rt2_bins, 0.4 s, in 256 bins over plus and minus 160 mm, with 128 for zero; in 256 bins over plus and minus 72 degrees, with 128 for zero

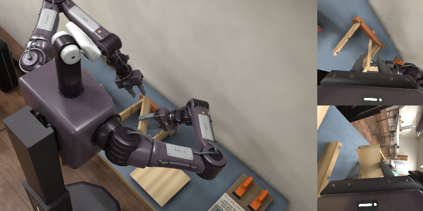R 361 -79 162, -53 69 -49, -29 40 87, 59. L 411 20 236, 30 -40 -87, 52 -69 50, 40. Base. Camera -322 -585 1367, 52 35 -78, 68 -72 13

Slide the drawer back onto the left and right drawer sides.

0 128 128 128 128 128 128 142 122 120 122 128 128 128 162 128 128 128
